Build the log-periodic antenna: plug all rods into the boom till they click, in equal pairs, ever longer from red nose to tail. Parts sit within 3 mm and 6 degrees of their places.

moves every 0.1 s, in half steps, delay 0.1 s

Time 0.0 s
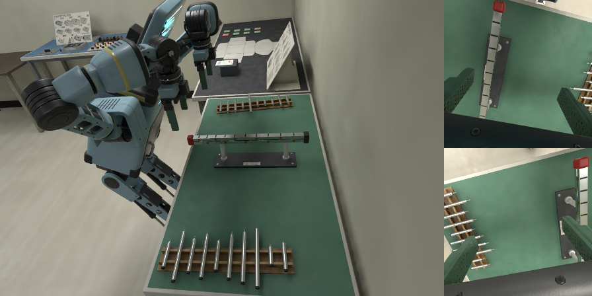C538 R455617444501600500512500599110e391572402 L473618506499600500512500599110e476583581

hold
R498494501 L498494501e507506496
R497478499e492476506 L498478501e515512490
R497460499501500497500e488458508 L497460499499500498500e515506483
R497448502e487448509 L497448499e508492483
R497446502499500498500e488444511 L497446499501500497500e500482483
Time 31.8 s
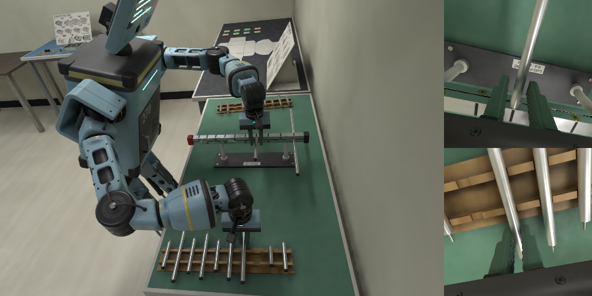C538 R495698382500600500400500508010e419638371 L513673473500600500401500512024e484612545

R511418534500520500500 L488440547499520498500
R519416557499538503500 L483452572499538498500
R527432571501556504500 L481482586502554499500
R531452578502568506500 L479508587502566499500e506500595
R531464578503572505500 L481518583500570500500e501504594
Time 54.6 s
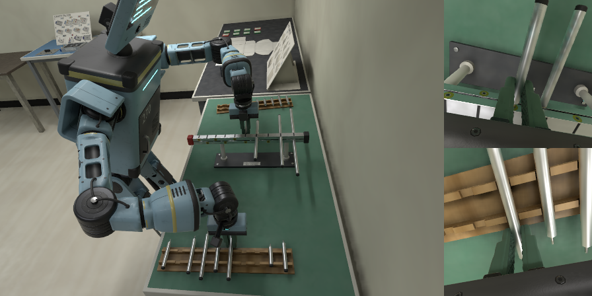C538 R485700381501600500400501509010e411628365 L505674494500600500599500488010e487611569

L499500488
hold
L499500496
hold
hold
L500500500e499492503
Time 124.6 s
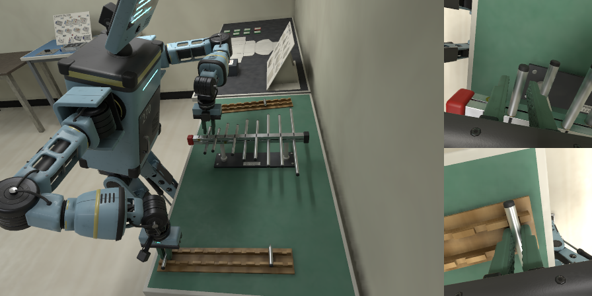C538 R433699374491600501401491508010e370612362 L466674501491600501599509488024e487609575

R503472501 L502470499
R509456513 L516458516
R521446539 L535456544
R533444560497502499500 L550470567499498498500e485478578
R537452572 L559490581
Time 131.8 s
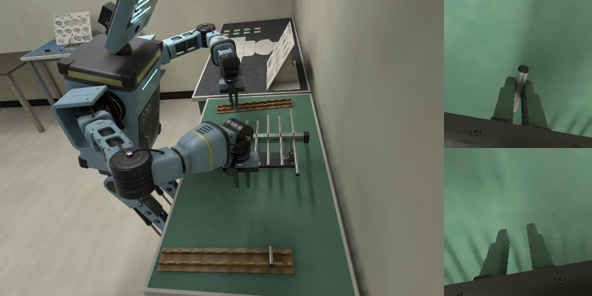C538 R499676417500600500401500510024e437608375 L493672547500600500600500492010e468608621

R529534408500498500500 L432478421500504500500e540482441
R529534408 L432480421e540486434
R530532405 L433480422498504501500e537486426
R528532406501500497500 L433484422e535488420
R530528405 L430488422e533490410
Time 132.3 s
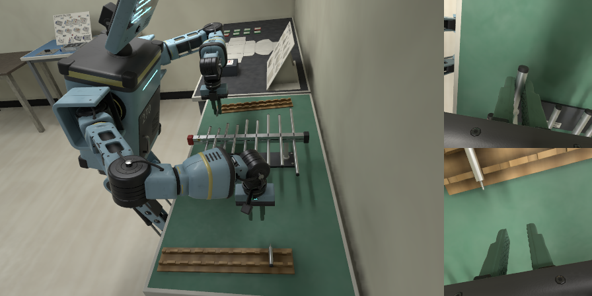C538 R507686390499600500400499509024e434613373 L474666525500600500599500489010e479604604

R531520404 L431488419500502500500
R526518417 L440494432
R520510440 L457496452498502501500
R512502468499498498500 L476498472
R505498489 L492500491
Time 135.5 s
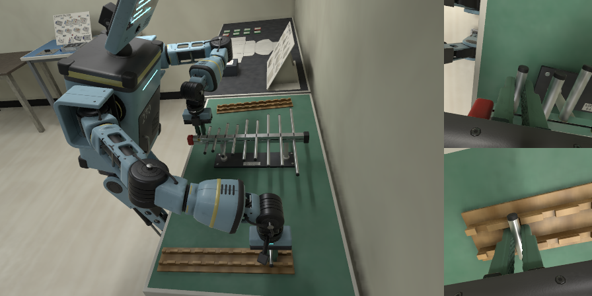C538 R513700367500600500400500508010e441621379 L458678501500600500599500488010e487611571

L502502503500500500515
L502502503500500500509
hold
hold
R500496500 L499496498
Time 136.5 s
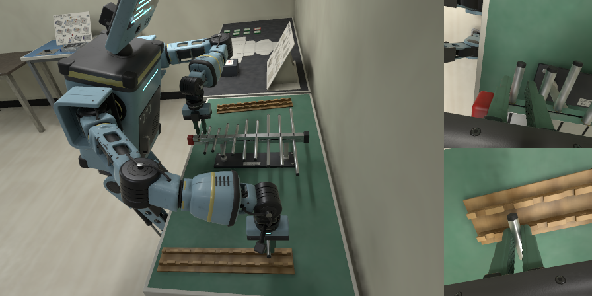C538 R511691371500600500400500508010e438617376 L458671501500600500599500488019e487608572

R453462580500502507500 L511450519500500500505
R452468583503502508500e478478486 L517460529
R454470585503500508500 L524468539
R452472586501500509500 L528474544
R452474586501502509500 L529478546
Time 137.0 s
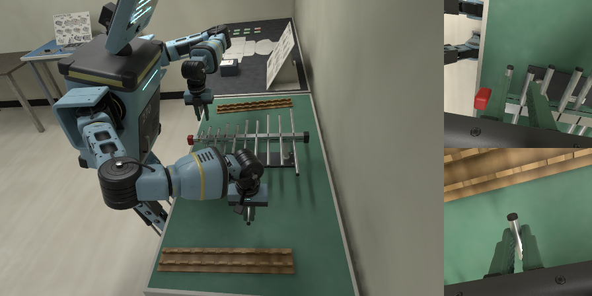C538 R499681394495600500400495509010e430611371 L462660509500600500599500488024e486601581

R451474584501502509500 L529482546e485488556
R451474584501500509500 L530486547e483490557
R452476586501500509500 L531490549e480496557
R452478586501502509500 L531490549
R453476587501502509500 L530490547
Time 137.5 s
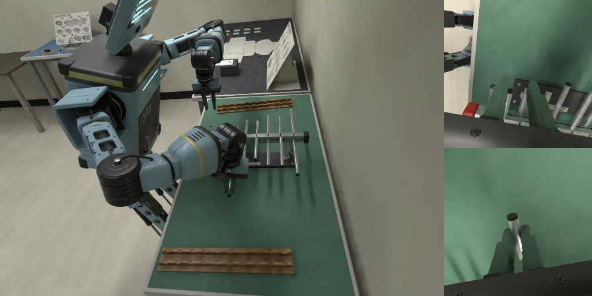C538 R486674417488599501401488510010e431609371 L471656522500600500599500488024e482599597

R452480586501500509500e530488519 L530494547500500500540
R452480586501500509500e532484522 L531494549502500499540
R452480586501502509500 L531494549502500499540
R454480585503502508500 L531496549500500500540
R452486586501500509500 L531500549500500500531
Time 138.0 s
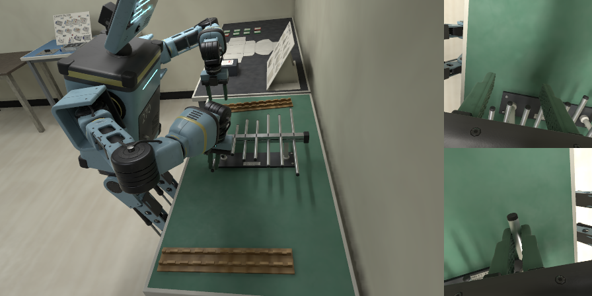C538 R473668441481598502402481511010e439605377 L479654536500600500599500487066e475600611

R452484586500500507500 L531496549
R452486586502502506500e547488548 L529496550
R453488587502502506500 L529498550
R454492582 L530500547
R466496564502500503500 L524500535
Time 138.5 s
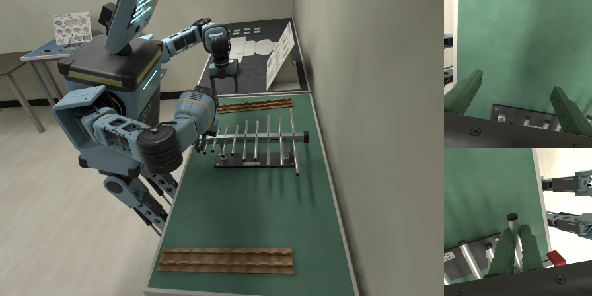C538 R459664466475597502404475512010e452603389 L487653549500600500599500487090e467602623

R478498542 L516500523
R489500520 L507500510
R496500505500500500500
L500500500
R502500499
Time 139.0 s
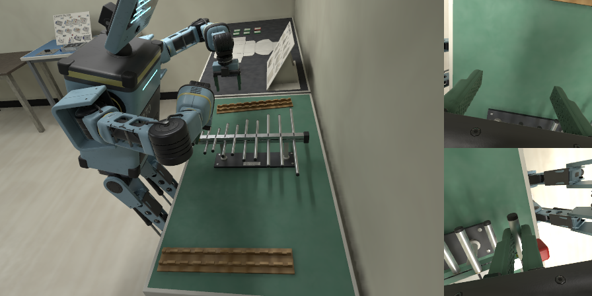C538 R455664474474597503404474512010e457604396 L490653554500600500599500487090e463603626

hold
hold
R500514500
R501526502
R501532504
R501532504
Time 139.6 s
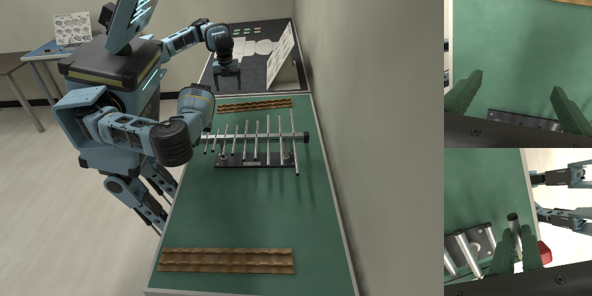C538 R455667474474596503404474512010e458605396 L490653554500600500599500487090e463603626

R501530504
R501522504e504506507
R502512506
R503504508
R501502512
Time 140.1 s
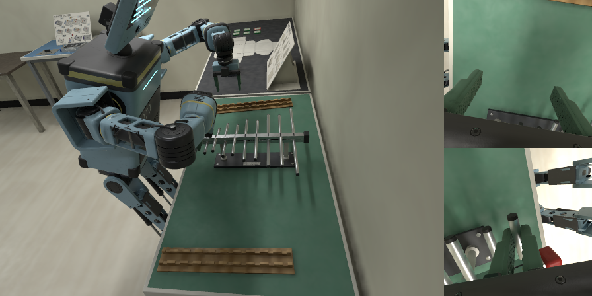C538 R455673475474597503404474512010e459608398 L490653554500600500599500487090e464603626

R502500513
R503500515
R502500518
R504500517
R503500515
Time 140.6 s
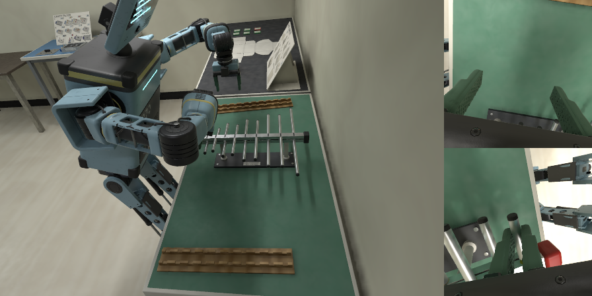C538 R456674479474597503404474511010e461609402 L490653554500600500599500487090e463603626

hold
L500500500
hold
hold
R503498501
R502498496
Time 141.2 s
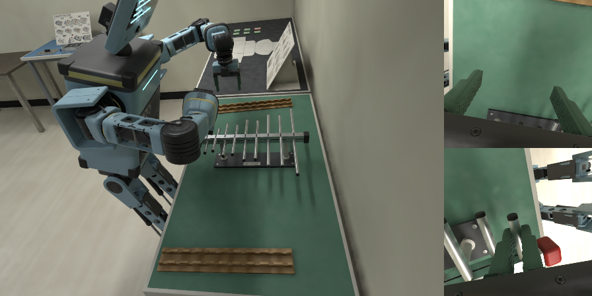C538 R456674480474596503404474512010e462609403 L490653554500600500599500487090e464603626

hold
hold
hold
R502498496500500500514
hold
hold
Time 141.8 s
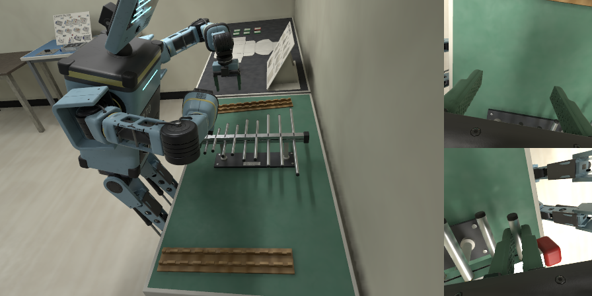C538 R456674480474596503404474511014e461609402 L490653554500600500599500487090e463603626

hold
R503490501
R507470500
R514456478499500498500
R521450445498500494500
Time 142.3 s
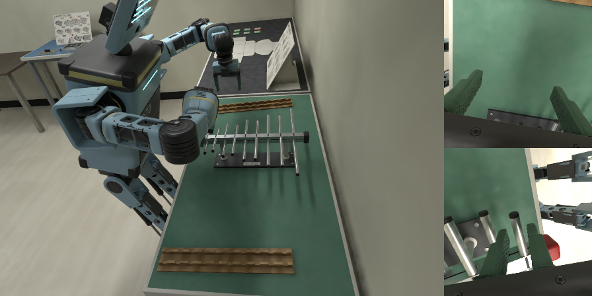C538 R457670480474597503404474512024e461608402 L490653554500600500599500487090e464603626

R524452418499500491500e450464433
R525462405498500487500
R526470400498500487500
R526476400498500487500
R528478399497500485540
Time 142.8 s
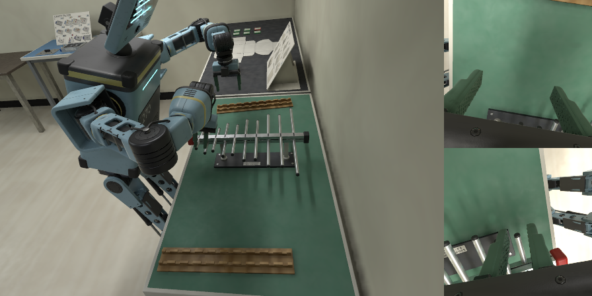C538 R464659458483599502402483512024e447601384 L490653554500600500599500487090e463603626

R528480399497500485540e423496443
R528484399497500485540e423498451 Le500492500
R525488398498500487540e423506458
R523490412498500489534
R518496437498500494500
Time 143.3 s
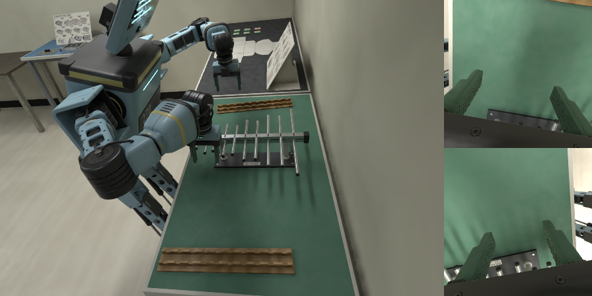C538 R471654429497600501401497512070e425601368 L490653554500600500599500487090e463602626

R510498464
R504498488
hold
R500500500
hold
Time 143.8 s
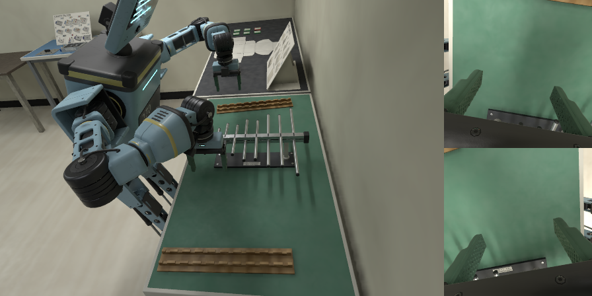C538 R474653420500600500401500512090e419602366 L490653554500600500599500487090e463602626

hold
hold
hold
hold
hold
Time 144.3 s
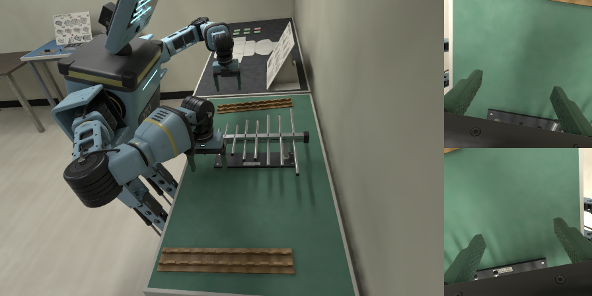C538 R474653420500600500401500512090e419602366 L490653554500600500599500487090e463602626

hold
hold
hold
hold
hold
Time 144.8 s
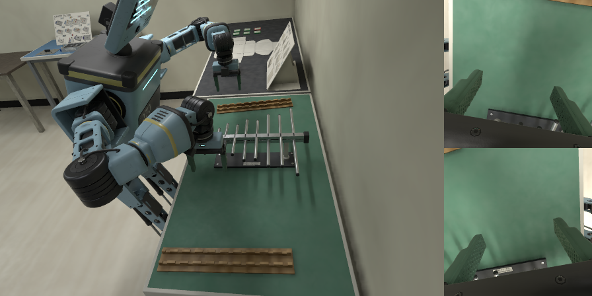C538 R473653420500600500401500512090e419602366 L490653554500600500599500487090e463602626

done
